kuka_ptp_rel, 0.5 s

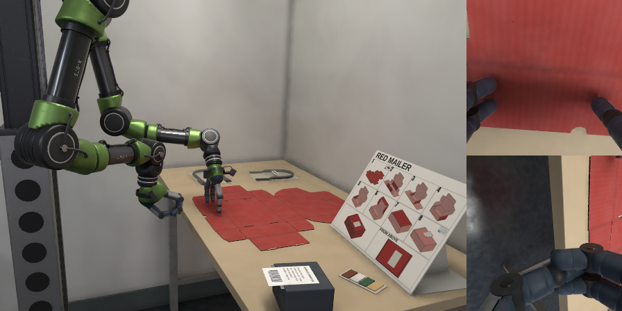R joints -41 -31 114 3 -87 40, 282 -109 54, 57 0 -82, 82 0 57, 0, tips 0 26 128, 12 13 120, -12 13 120. L joints -14 4 80 40 -76 97, 468 52 28, 0 0 -100, 0 -100 0, 92, tips 0 55 145, 12 -54 146, -12 -54 146. Torso joints 756. Base. Camera 46 -1276 553, 34 91 -24, 94 -34 2

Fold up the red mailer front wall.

R: PTP_REL {A1 0.86, A2 0.52, A3 -0.44, A4 0.09, A5 -0.33, A6 -0.85}
L: PTP_REL {A1 0.09, A2 0.62, A3 -1.01, A4 0.10, A5 0.06, A6 -0.17}
L: GRIP(92.9)
SET_base({forward 38.8, left -0.1, turn_left 0.08})
